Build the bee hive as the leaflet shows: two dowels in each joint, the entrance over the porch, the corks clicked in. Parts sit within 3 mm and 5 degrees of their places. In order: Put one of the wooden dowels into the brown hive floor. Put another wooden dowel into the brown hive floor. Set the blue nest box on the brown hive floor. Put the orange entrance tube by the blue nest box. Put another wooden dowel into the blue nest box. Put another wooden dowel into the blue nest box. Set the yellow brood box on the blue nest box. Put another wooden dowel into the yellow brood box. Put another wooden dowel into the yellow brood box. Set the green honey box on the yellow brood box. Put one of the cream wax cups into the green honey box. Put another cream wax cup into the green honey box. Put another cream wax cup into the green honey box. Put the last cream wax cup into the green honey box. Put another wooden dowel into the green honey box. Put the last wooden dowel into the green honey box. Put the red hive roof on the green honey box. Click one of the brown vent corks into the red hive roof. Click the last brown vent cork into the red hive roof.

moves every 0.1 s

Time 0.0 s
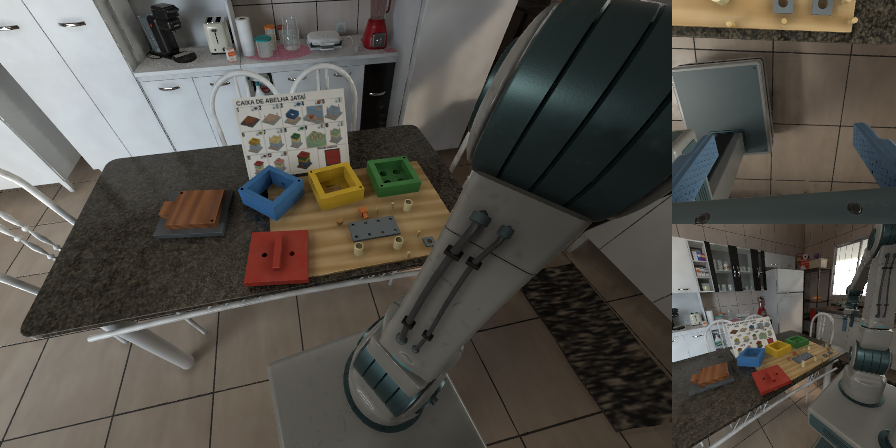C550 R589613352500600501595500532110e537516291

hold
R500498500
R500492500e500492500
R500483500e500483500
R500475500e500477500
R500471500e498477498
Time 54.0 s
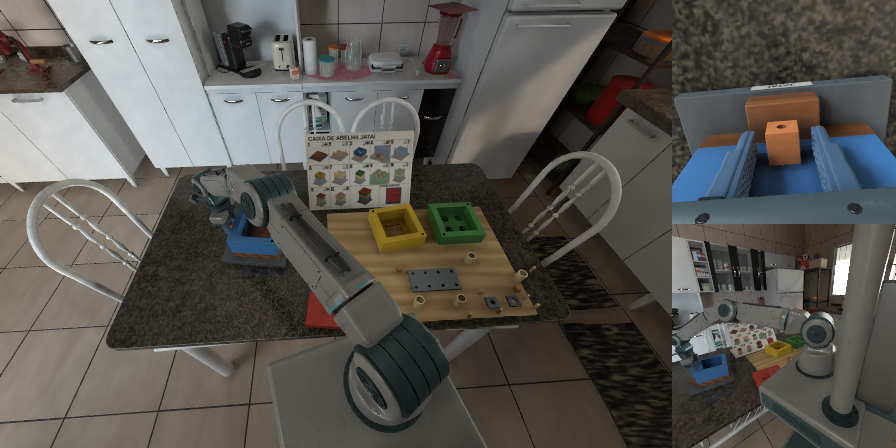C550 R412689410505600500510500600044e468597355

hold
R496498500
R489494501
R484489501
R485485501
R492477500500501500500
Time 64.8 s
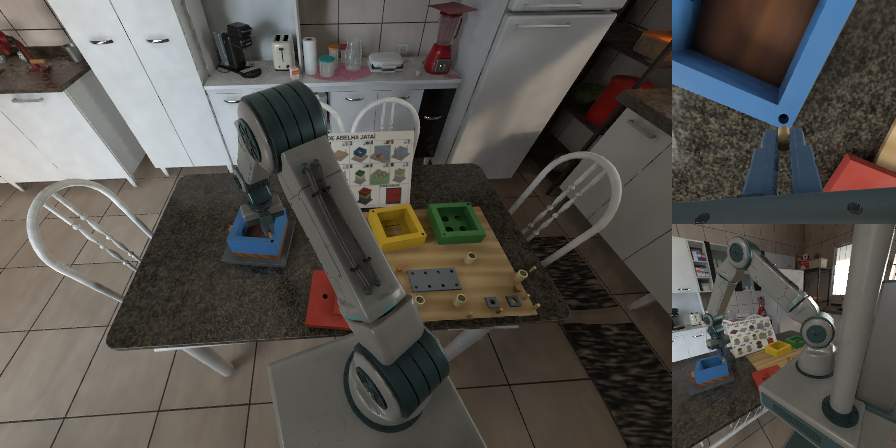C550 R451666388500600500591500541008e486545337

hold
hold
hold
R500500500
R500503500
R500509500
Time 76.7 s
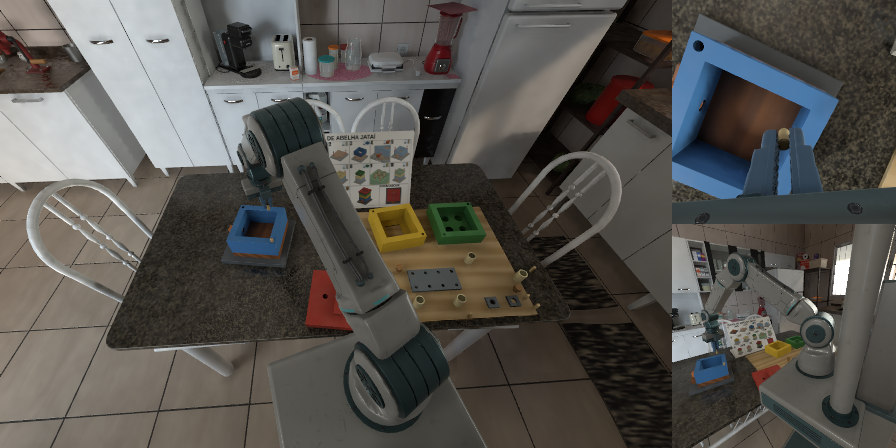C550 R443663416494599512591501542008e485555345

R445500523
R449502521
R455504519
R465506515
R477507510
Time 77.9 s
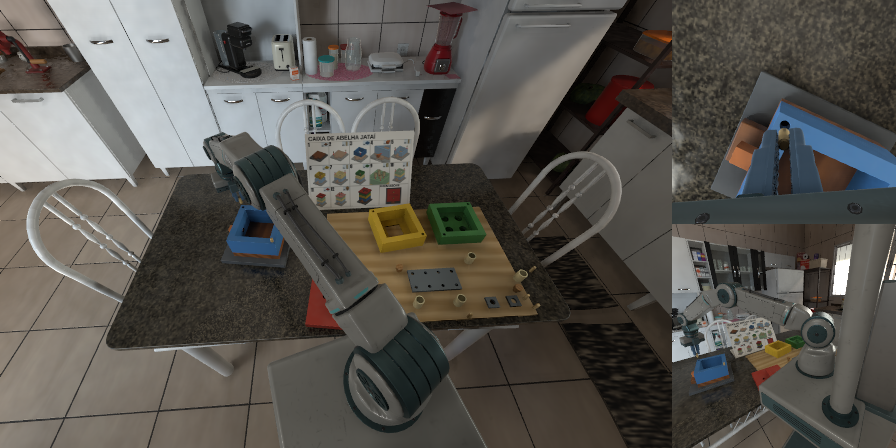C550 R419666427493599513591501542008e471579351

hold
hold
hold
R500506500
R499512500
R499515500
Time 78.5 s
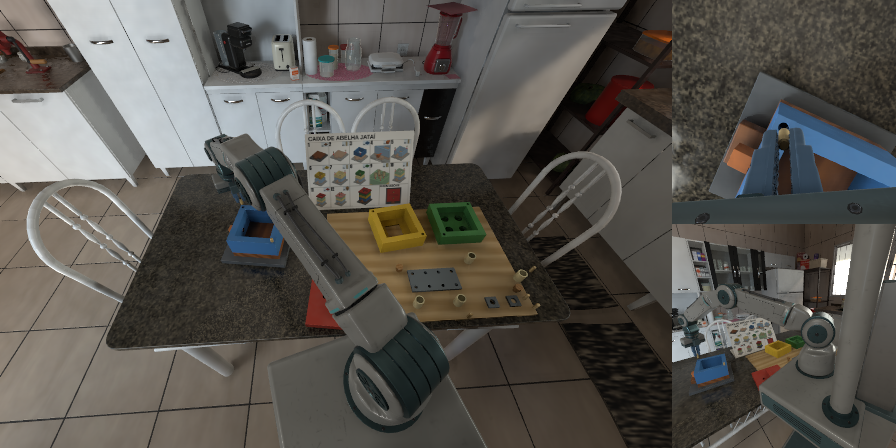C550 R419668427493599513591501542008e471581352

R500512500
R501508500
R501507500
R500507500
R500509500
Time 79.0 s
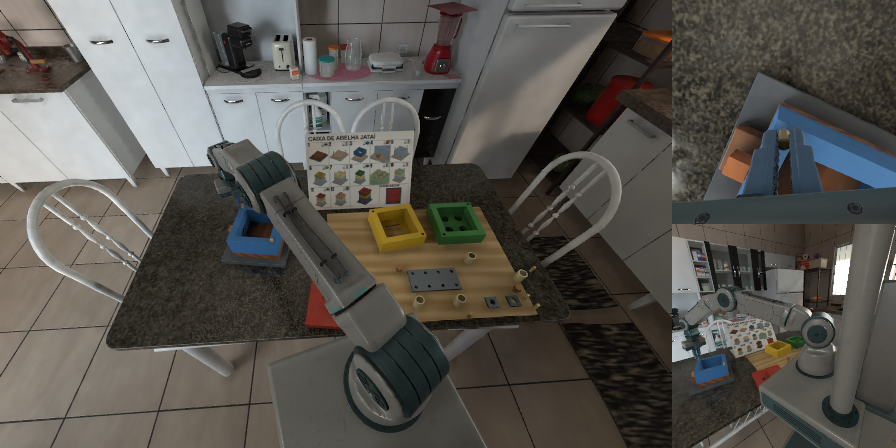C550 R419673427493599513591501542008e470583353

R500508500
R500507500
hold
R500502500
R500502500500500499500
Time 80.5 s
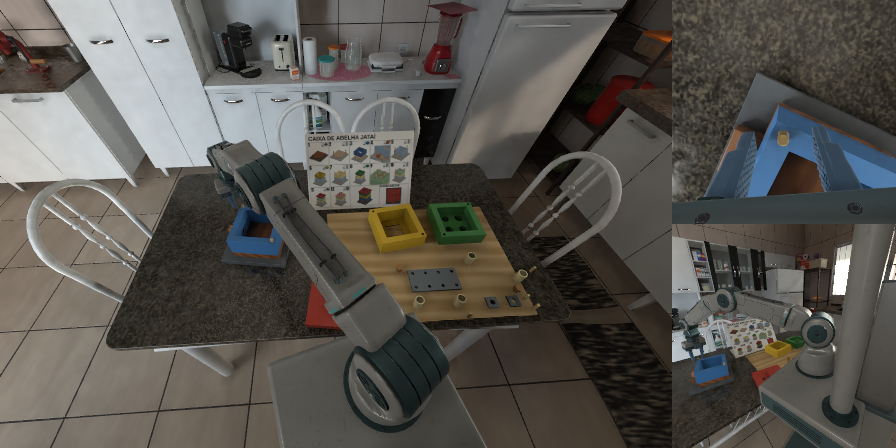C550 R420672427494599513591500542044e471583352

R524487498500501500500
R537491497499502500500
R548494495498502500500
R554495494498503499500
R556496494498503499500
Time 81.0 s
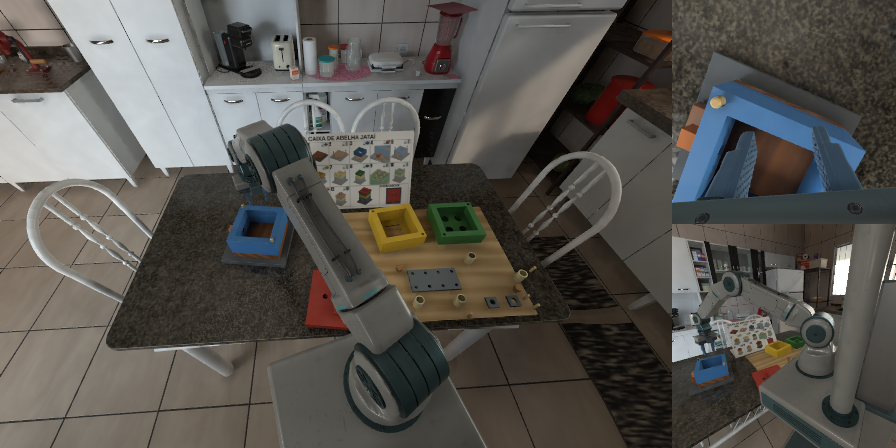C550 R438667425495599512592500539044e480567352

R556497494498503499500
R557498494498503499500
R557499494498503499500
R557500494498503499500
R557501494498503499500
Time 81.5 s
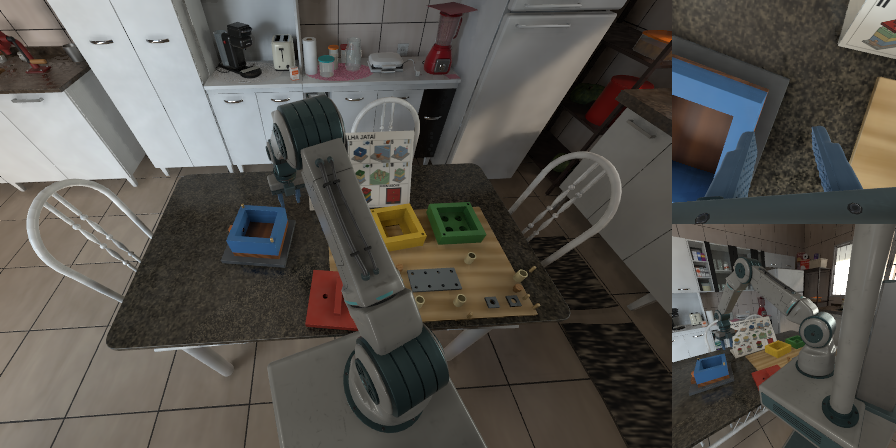C550 R467667422496600509594500534044e494555351

R557502494498503499500
R556502494498503499500
R556503494498503499500
R556503494498503499500
R557504494498503499500
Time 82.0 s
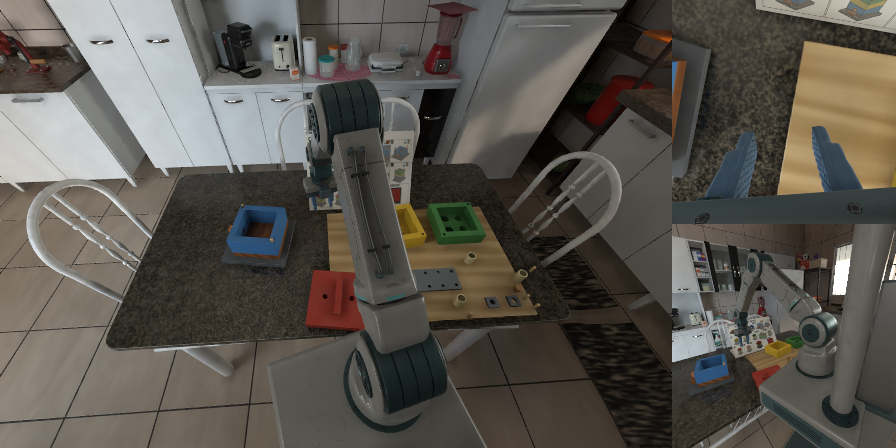C550 R495668418498600506596500529044e508550352

R556504494498504500500
R556506494498504500500
R556507494498503499500
R556509494498503499500
R555510494498503499500
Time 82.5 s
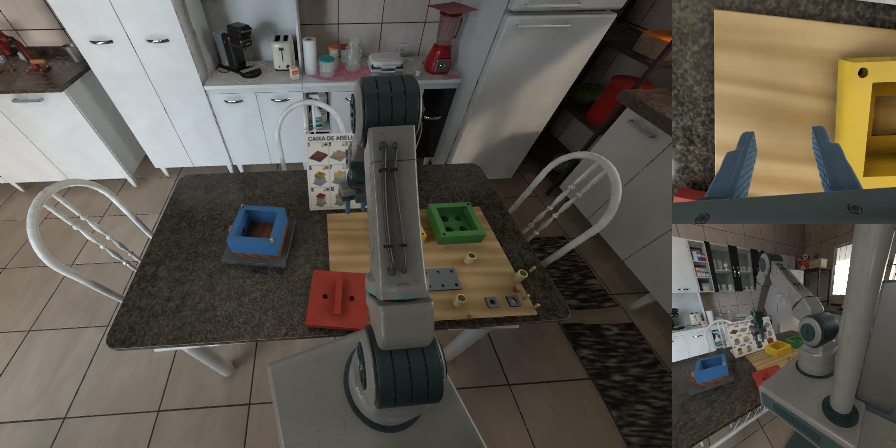C550 R524671415499600503597500523044e523549353

R550512494498503500500
R543514495499502500500
R531515497499502499500
R519514498
R508510499
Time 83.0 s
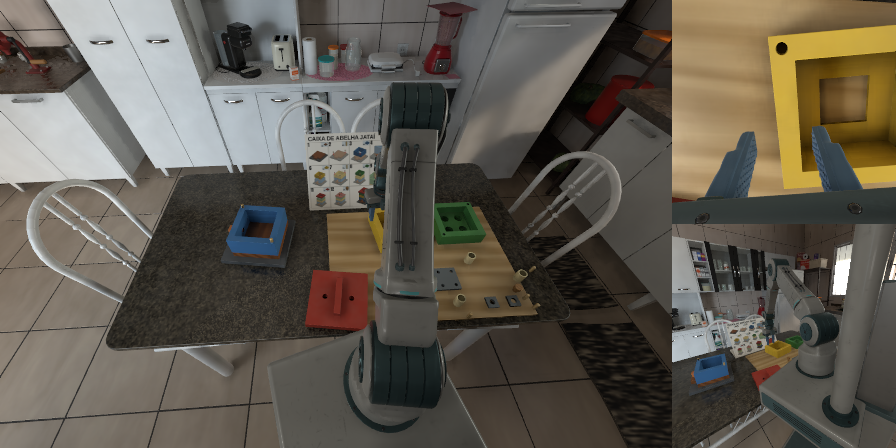C550 R543678413500600501598500520044e533553356

hold
hold
hold
hold
hold
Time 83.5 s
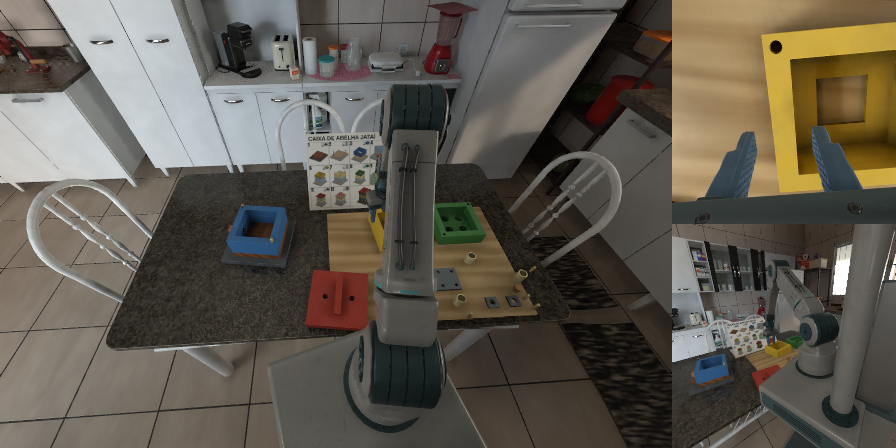C550 R543679413500600501598500520044e534553357

R500506500
R500512500
R500518500
R500519500
R500521499
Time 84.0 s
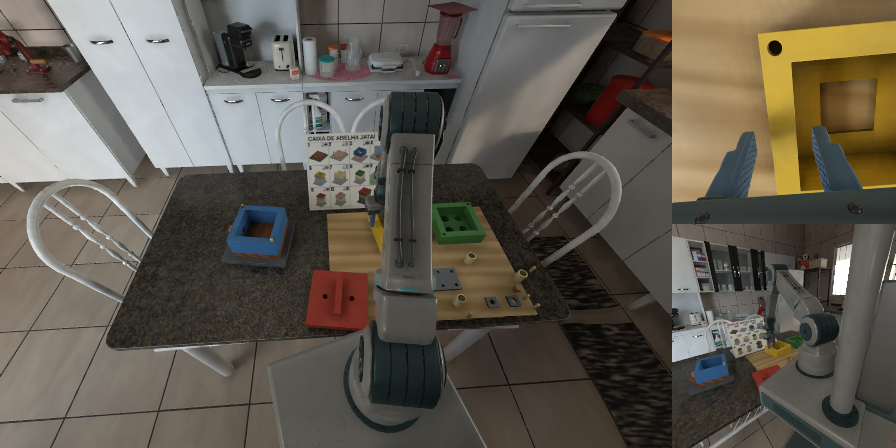C550 R543686413500600501598500520044e534557360

R500521500
R500519500
R500516501
R500513500
R500509500
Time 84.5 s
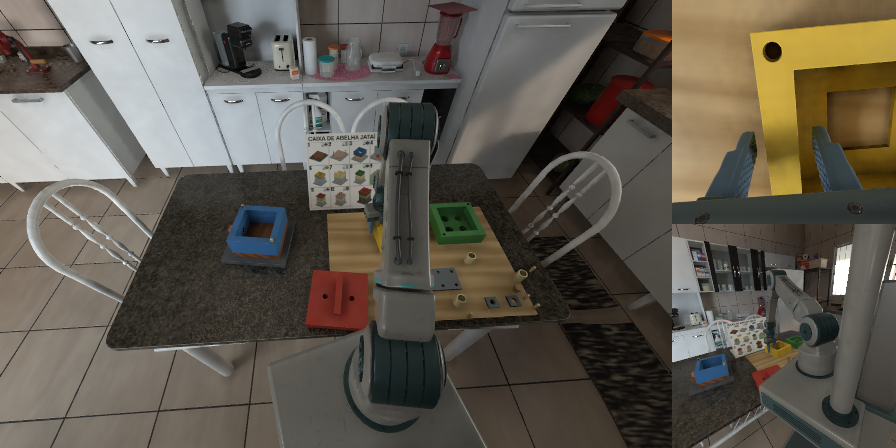C550 R543695413500600501598500520044e535564364

R500505500
hold
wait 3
R500500499
hold
hold
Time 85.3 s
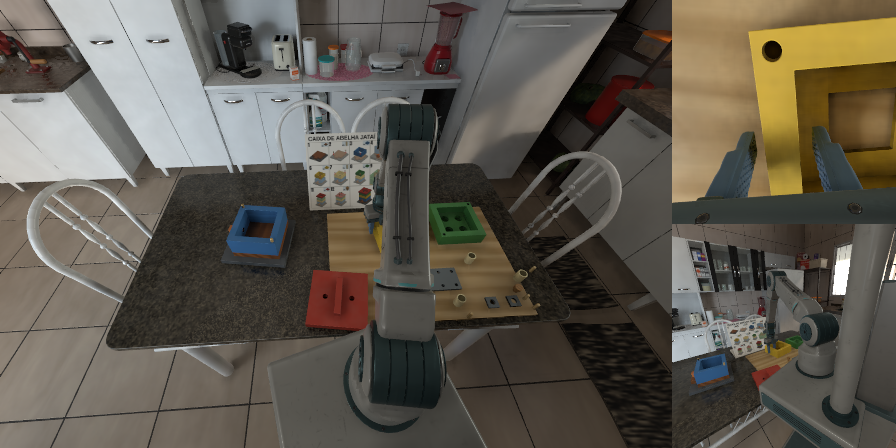C550 R543696413500600501598500520044e535565364

hold
R500500499500500501460
R500500499500500501460
R500499500500500500467
hold
R500495500
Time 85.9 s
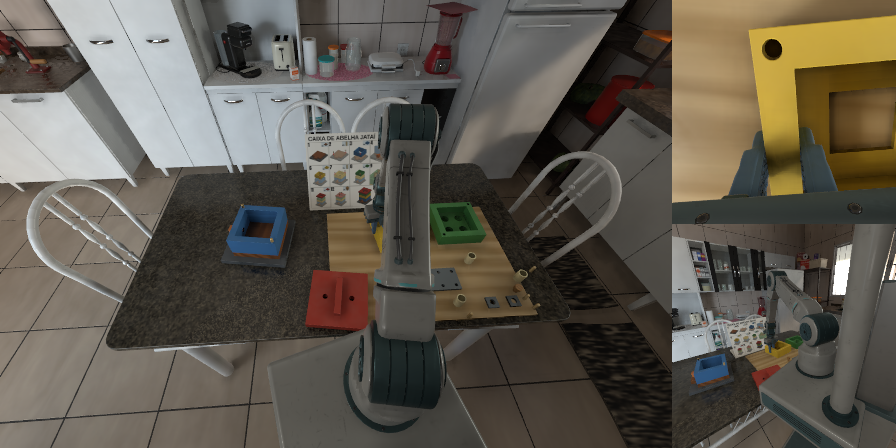C550 R543696412499600501598500520022e535564364

R500487500
R495476500
R485468500500501499500
R472464500500502499500
R461466499500503499500
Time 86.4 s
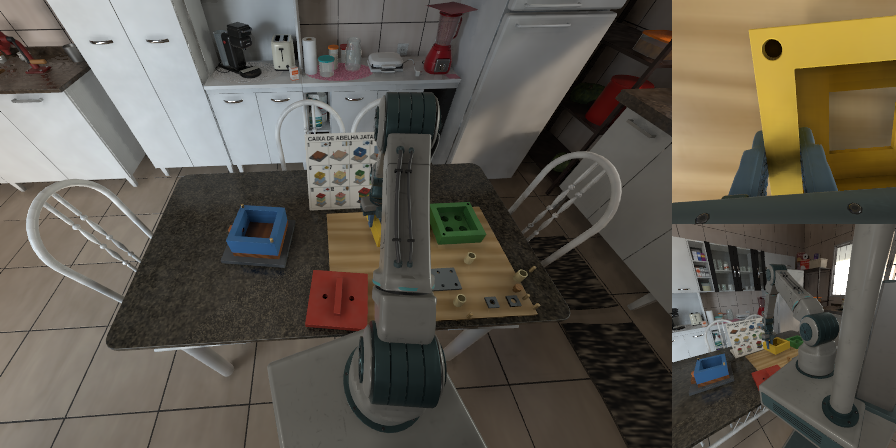C550 R537685412499600500598501518022e531556359

R454470498500504499500
R449474498500504499500
R447477498500503499500
R446480497500503499500
R446482498501503499500
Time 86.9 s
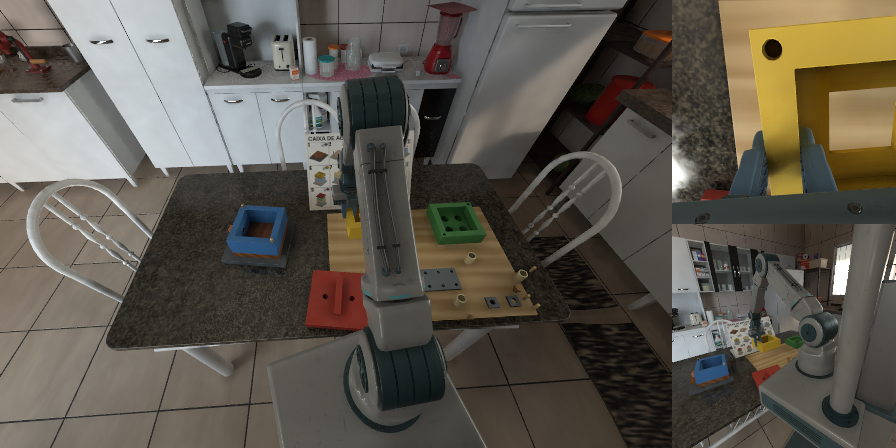C550 R512672411499600500599501511022e515549352

R445484498501503500500
R445485498500503500500
R446486498500503499500
R445487498500503499500
R444488498501504499500
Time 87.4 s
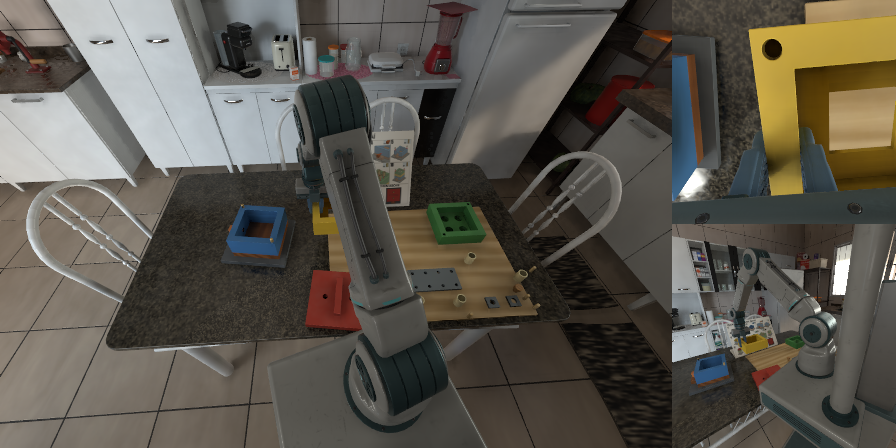C550 R484665410499600500600501505022e500548347

R444489498500504500500
R444490498500503500500
R444491498500503499500
R444492498501503499500
R444493497501503500500
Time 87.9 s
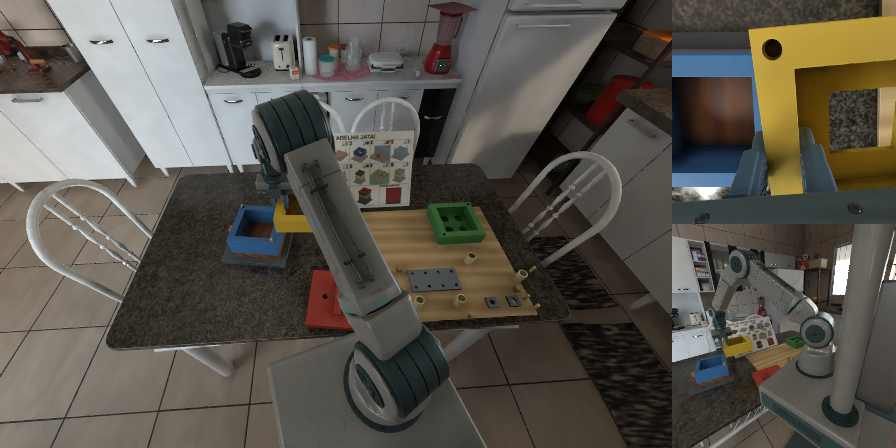C550 R456661410499600500600501499022e486552344

R444494497500503500500
R444495498500504500500
R443497498500503499500
R448500498501503499500
R455503498501502500500
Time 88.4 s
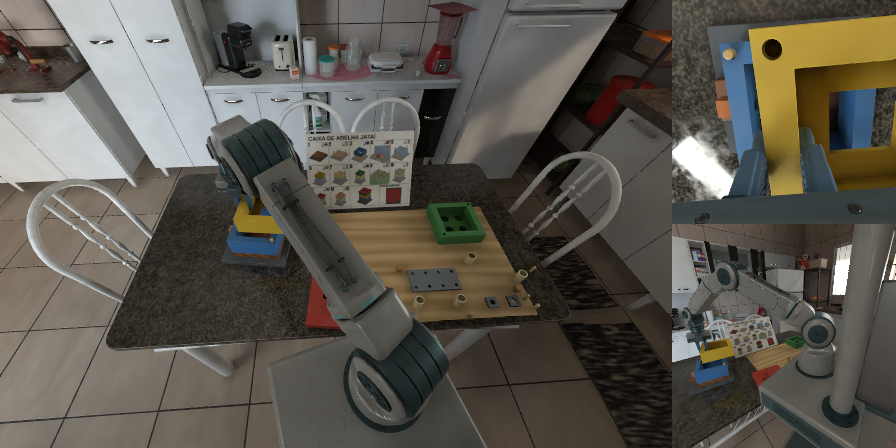C550 R428659409499600500600501493022e472563343

R466505498500502500500
R479507499
R490506499500501499500
hold
hold
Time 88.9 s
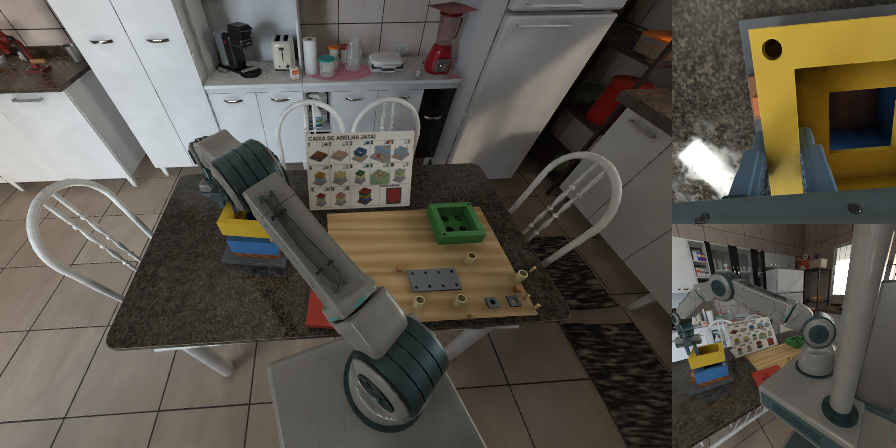C550 R417662408499600500599501490022e467571343

R501498500
hold
R501500500
R501503500
R501507500500500498500
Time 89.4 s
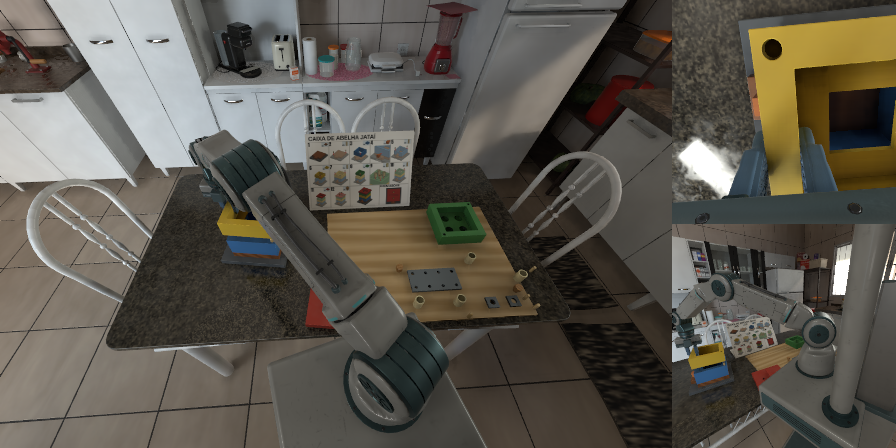C550 R417663409499600500600501490022e467571343

R501508499
R501507499
R501505500
R501505500
R500505500
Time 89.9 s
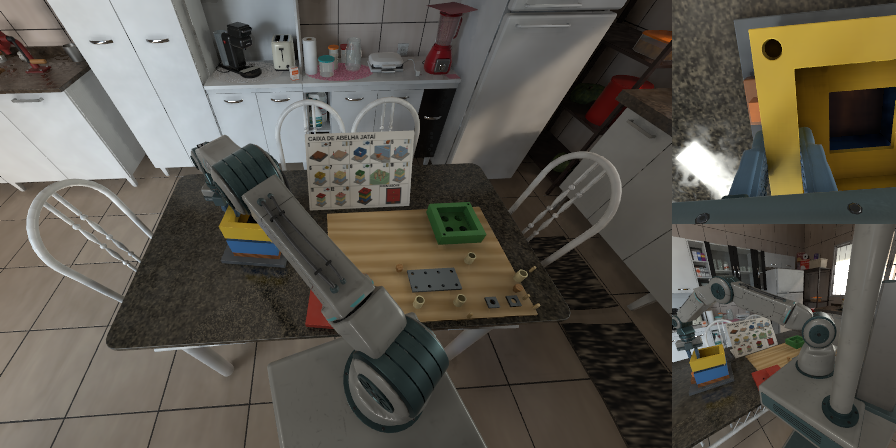C550 R417667409499600500600501490022e466574344

R501505499
R501505499
R501505499
hold
R500500500
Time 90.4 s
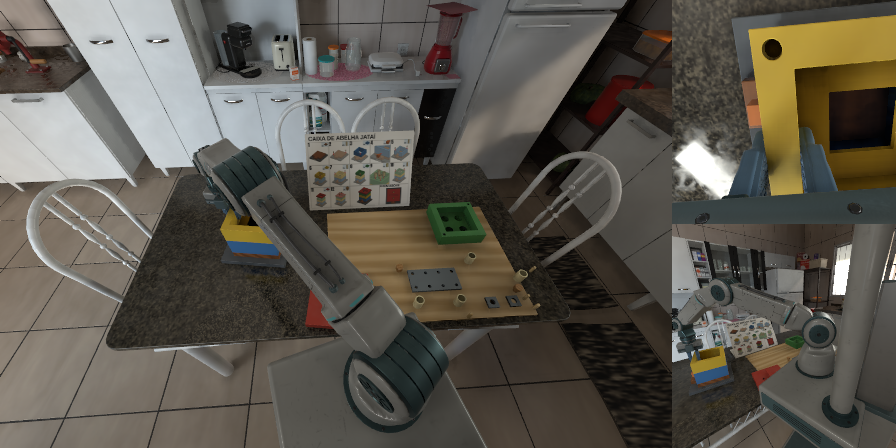C550 R417670408499600500600501490022e465575344

hold
hold
R501501500500500500522
hold
hold
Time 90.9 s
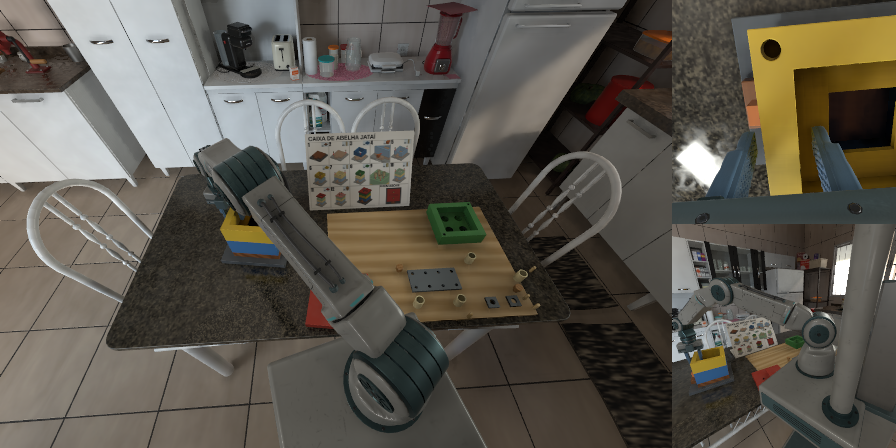C550 R417670409499600500600501490044e466575345

hold
R500498500
R500490500
R500481500
R500473500
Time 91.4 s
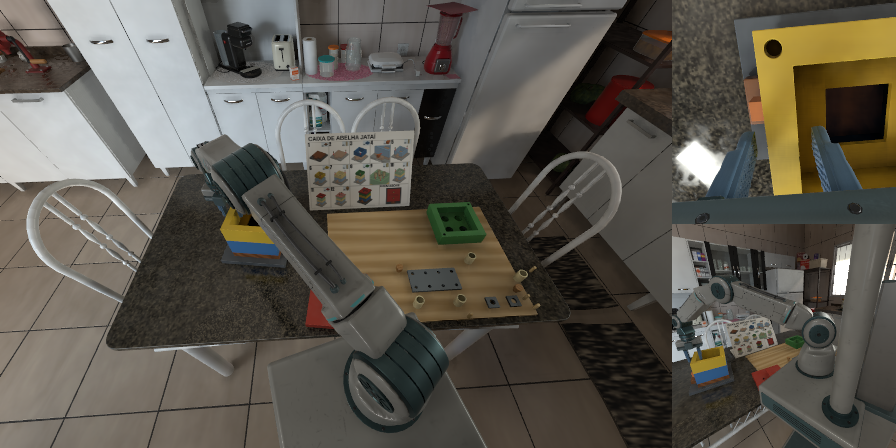C550 R417665409499600500600501490044e466573344

R503471500
R512473499
R524478497
R539484493
R550489489e522461487
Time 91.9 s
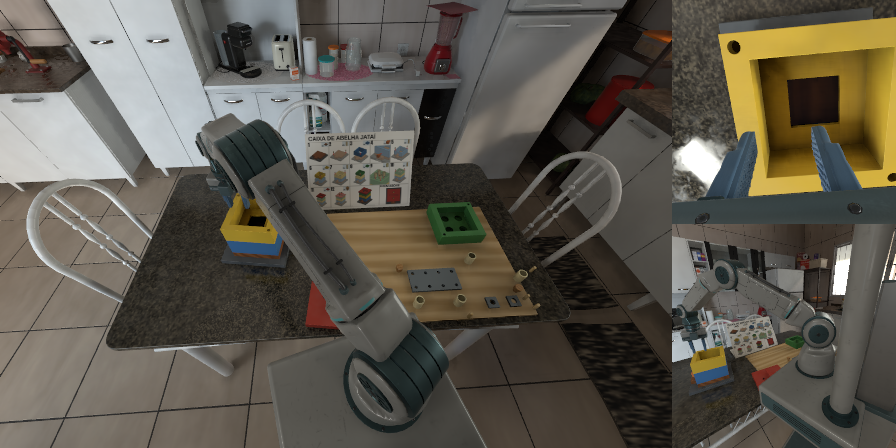C550 R429654406499600500600501490044e472561341

R556494486
R557497484
R557500483
R558501482
R557502481
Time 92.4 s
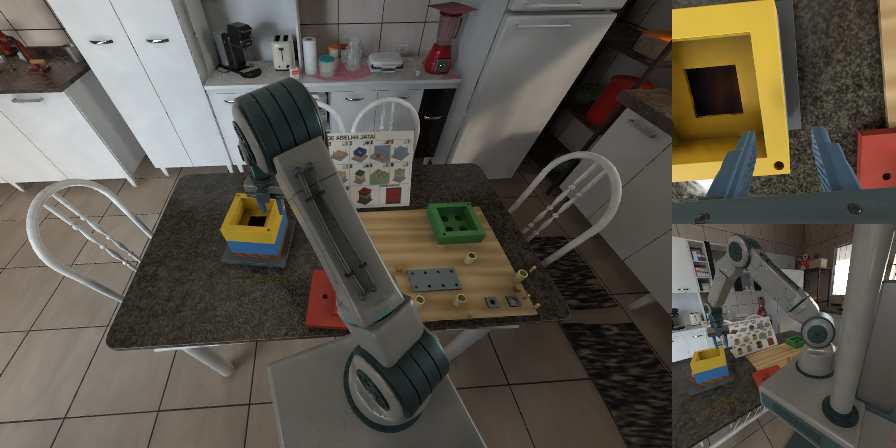C550 R457654398499600500600501490044e485544335

R556503481
R556504481
R557505481
R557506480
R556506480
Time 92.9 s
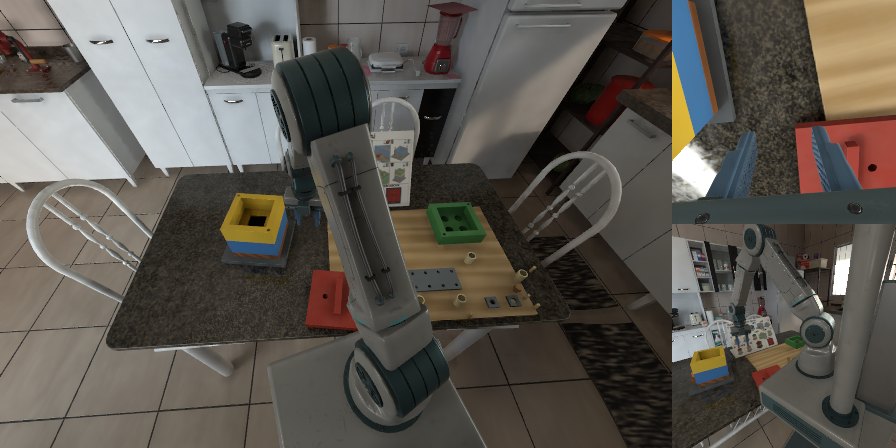C550 R485656388499600501600501490044e499534330

R555507479
R555507479
R555508479
R555508479
R555508479
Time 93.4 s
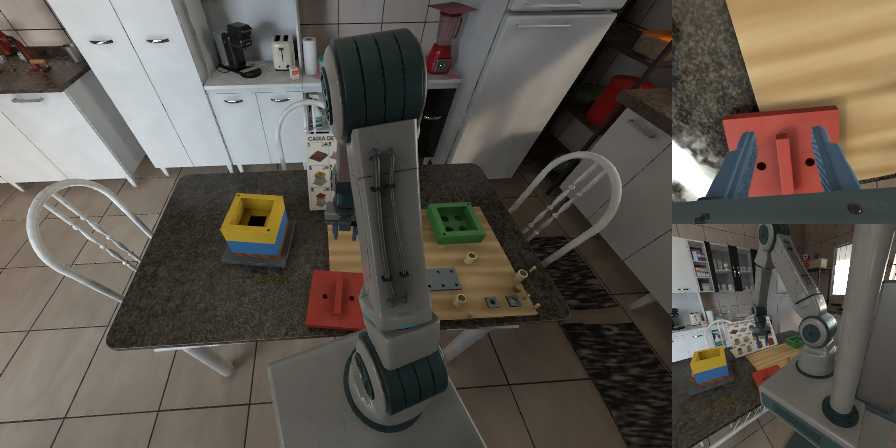C550 R513661377499600501600501490044e512529328

R555509478499499499500
R554509478
R554510478
R554510477500500500500
R554511477
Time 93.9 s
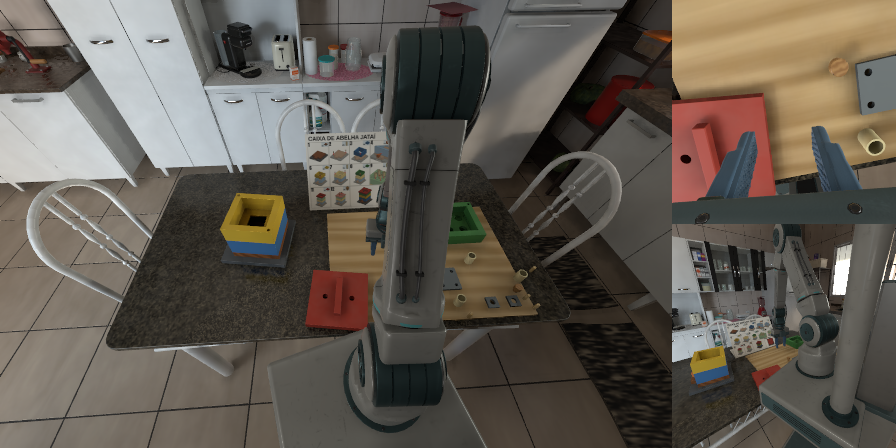C550 R540666365500600500600500491044e528528329

R553511477
R553512477
R553512476
R553513476
R552513476
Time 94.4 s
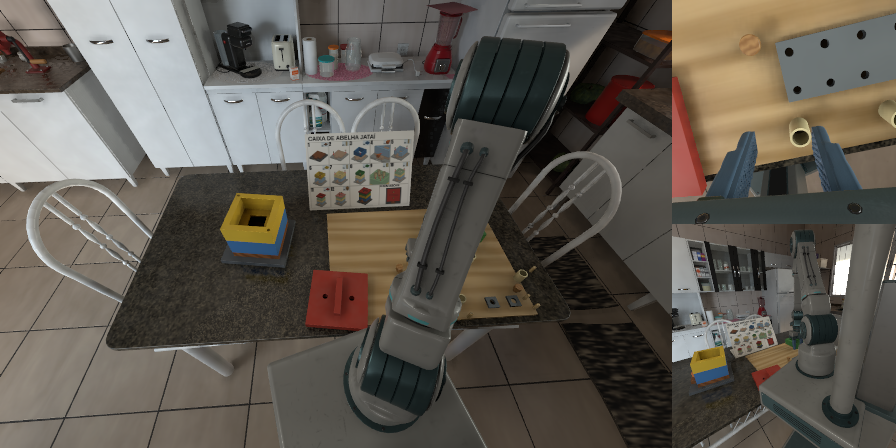C550 R567672353500600500600500491044e547531329

R552514476
R551515475
R551516475
R550517475
R549518475
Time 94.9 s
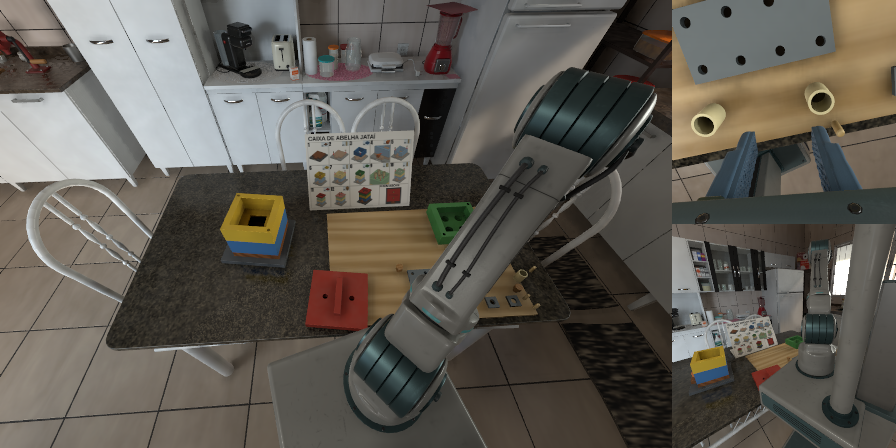C550 R593680340500600500600500491044e570537324

R542519476
R534519479
R521516485500499500500
R512513491
R504507496
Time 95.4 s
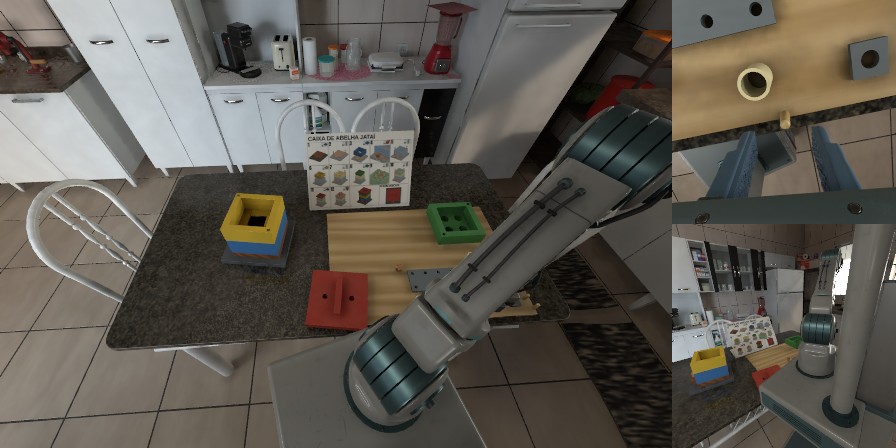C550 R606688332500600500600500492044e585545319

hold
hold
R500506500
R500513500
R500518500
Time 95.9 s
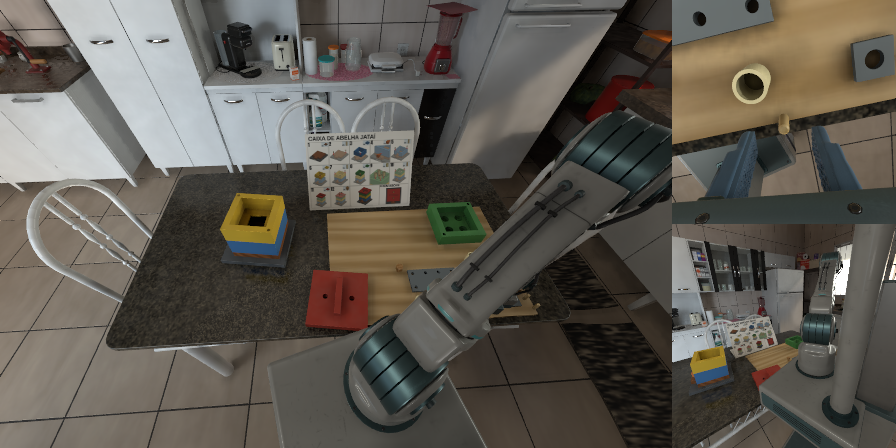C550 R606692332500600500600500492044e587547320

R500519500
R500516500
R500512500
R500506500
hold
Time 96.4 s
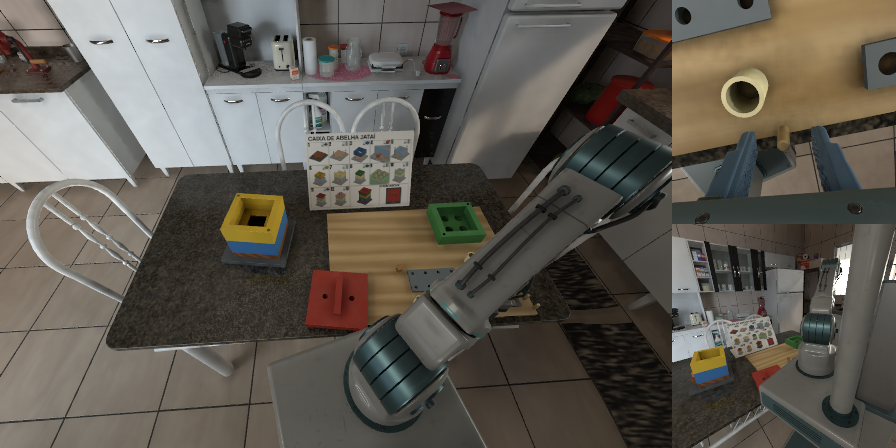C550 R606698332500600500600500492044e591553323

hold
R500500499500501500460
R500500500500501500460
R500500500500500500460
R500500500500499500486
R500498500
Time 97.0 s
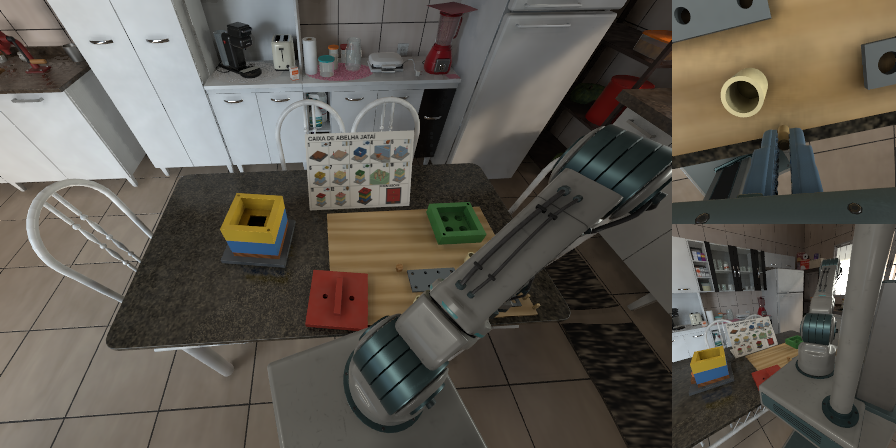C550 R606698332500600500600500492008e591553323

R500491500
R499481502
R493470507
R485462513
R474461519
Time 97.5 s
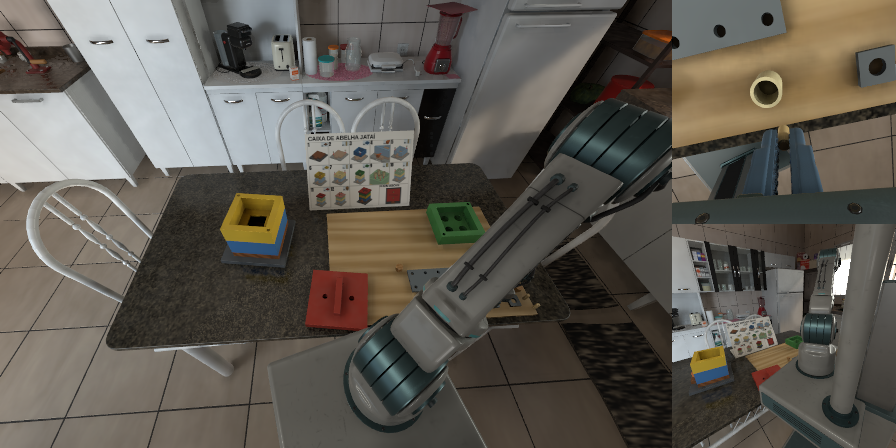C550 R602685336501600500600499492008e582544321

R464463522
R457469524
R453473524500501500500
R451477524
R450479523
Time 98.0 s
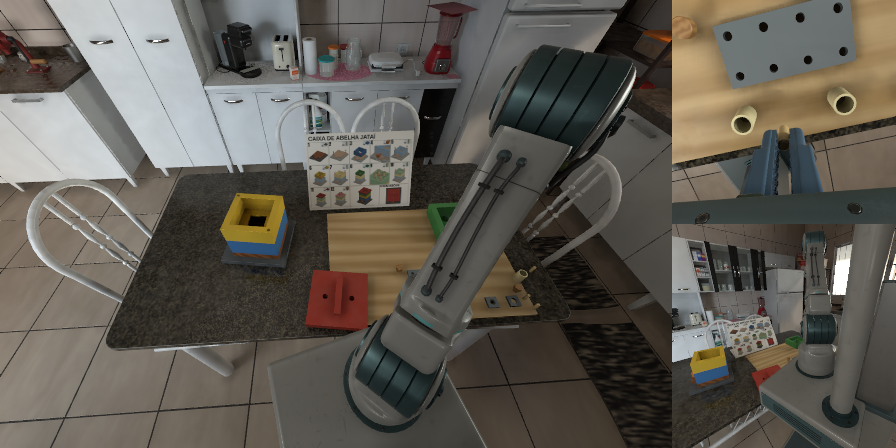C550 R580670348501600500600499491008e559531323

R450481523
R449483522
R448484523
R447485522
R446487521
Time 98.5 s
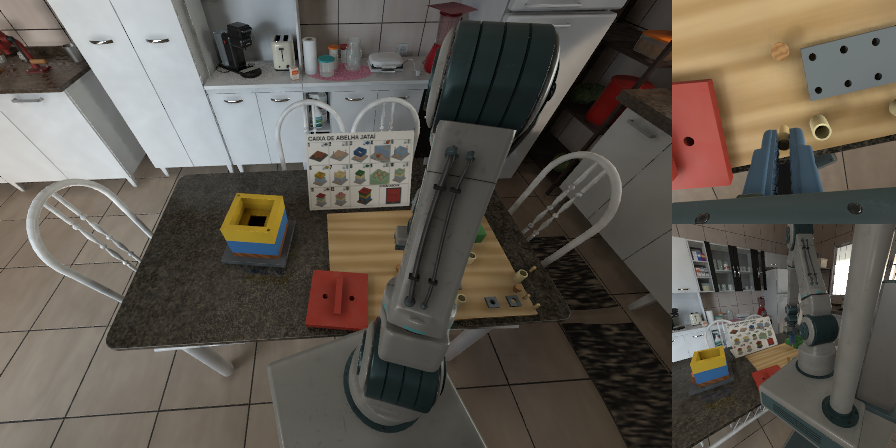C550 R553662359501600500600499491008e539526323

R446488520
R446489520
R446489521
R445490520
R444491519
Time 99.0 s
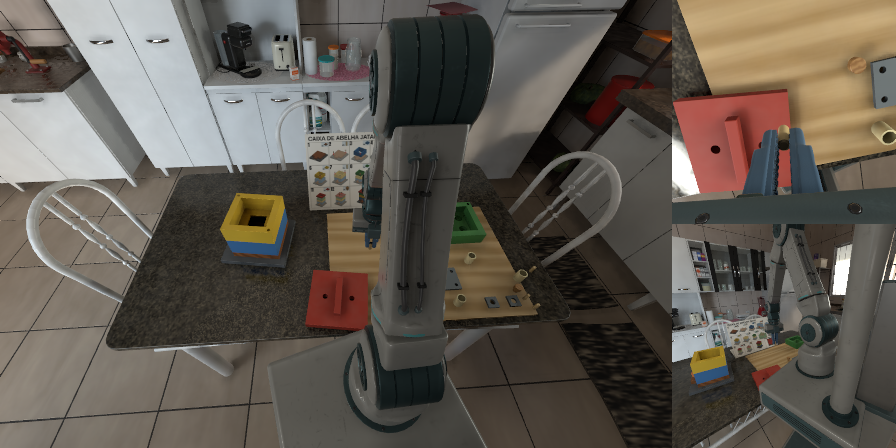C550 R526656370500600500600500491008e524524322

R444492518
R444492518
R444493517
R444493516500501500500
R443494516
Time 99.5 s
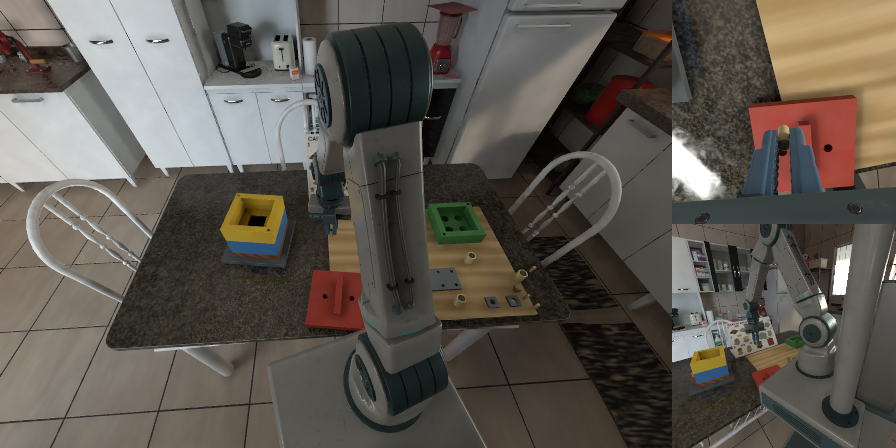C550 R497652379501600500600499490008e511527323

R443495516
R443496515
R443496514
R442496512
R443497511
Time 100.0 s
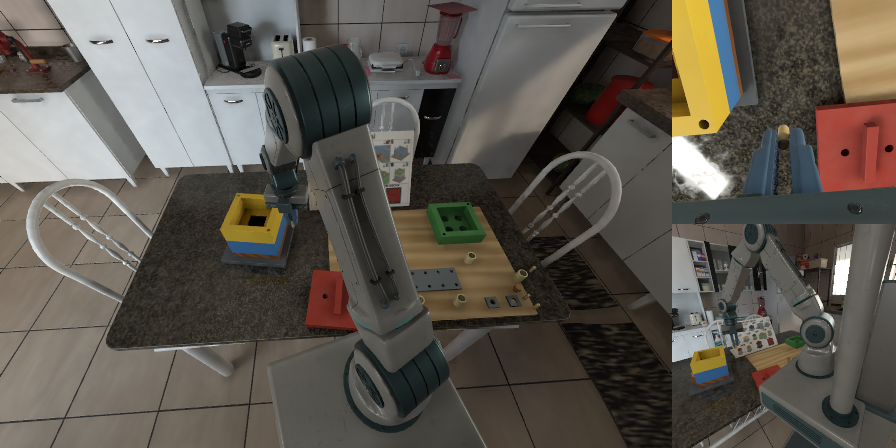C550 R468650386501600500600499490008e498532327

R448499508
R456501505
R469502502
R480503499
R491502499
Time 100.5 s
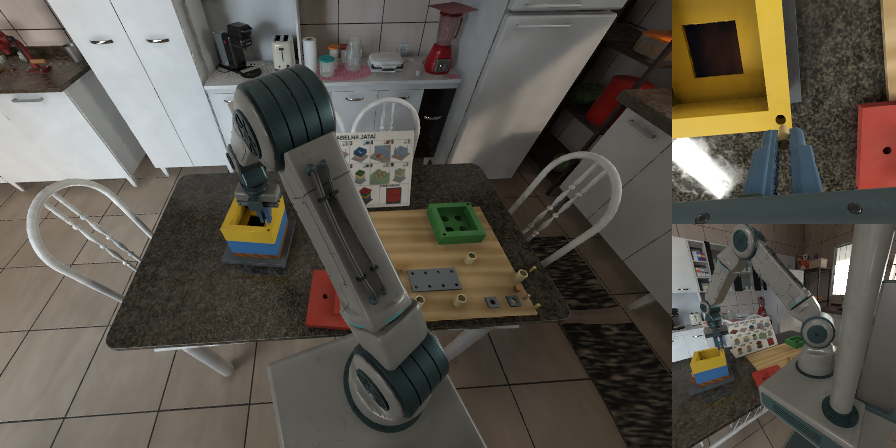C550 R451651387500600500600500490008e488538330

R497501499500500501500
hold
hold
hold
R500506500
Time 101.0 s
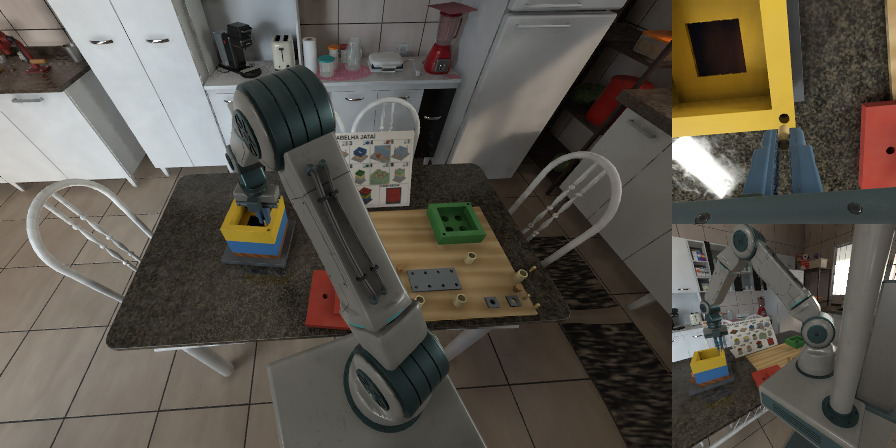C550 R451651387500600500600500490008e488538330

R501512500
R501515500
R500512500
R500509500
R500507500
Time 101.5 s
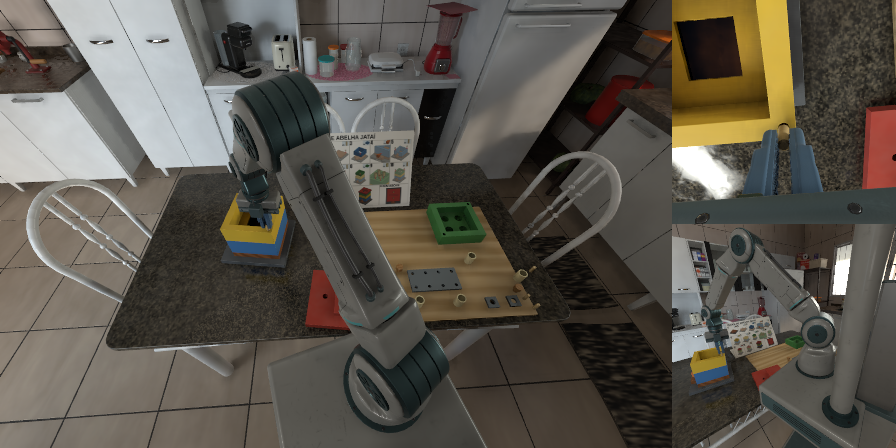C550 R451657387500600500600500490008e487541332

R501507500
R501508500
R500508500
R500507500
R500505500
